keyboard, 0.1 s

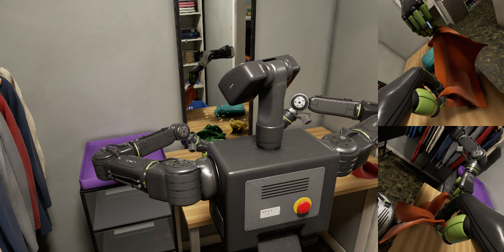R 270 555 983, -7 100 -1, -99 -7 -11, 5, tips 16 39 123, 21 58 125, 4 60 126, -13 52 122, -27 54 109. L 66 628 1013, 14 99 4, -96 14 -25, 1, tips 17 -45 121, 19 -61 125, 4 -61 126, -13 -54 122, -28 -56 109. Base. Camera 1580, -2 40 92, 100 6 0

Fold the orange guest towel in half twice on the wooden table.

R> f1 q3 x5 L> x1
